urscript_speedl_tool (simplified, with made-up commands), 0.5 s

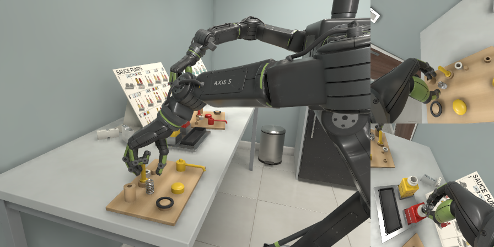R -15 184 1004, 0 100 0, -92 0 -39, 13, tips 16 32 124, 24 59 125, 6 60 125, -10 42 58, -21 41 53. L -89 295 552, 0 100 0, 99 0 -13, 35, tips 15 -22 124, 24 -72 126, 7 -72 125, -10 -41 66, -21 -39 59. Base. Camera 372, 0 31 95, 100 0 0

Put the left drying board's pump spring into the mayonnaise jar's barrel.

right: speedl(in_tool([-0.003, -0.003, -0.001, 0.00, 0.00, 0.00]), a=5)
right: rq_move(255)
right: set_thumb([0.000, 0.000, 0.000])
right: set_index([0.000, 0.000, 0.000])
right: set_middle([0.000, 0.000, 0.000])
right: set_ring([0.000, 0.000, 0.000])
right: set_little([0.000, 0.000, 0.000])
left: speedl(in_tool([0.004, -0.001, -0.001, 0.00, 0.00, 0.00]), a=5)
left: rq_move(162)
left: set_thumb([0.000, 0.000, 0.000])
left: set_index([0.000, 0.000, 0.000])
left: set_middle([0.000, 0.000, 0.000])
left: set_ring([0.000, 0.000, 0.000])
left: set_little([0.000, 0.000, 0.000])
set_base([0.000, 0.000, 0.000])
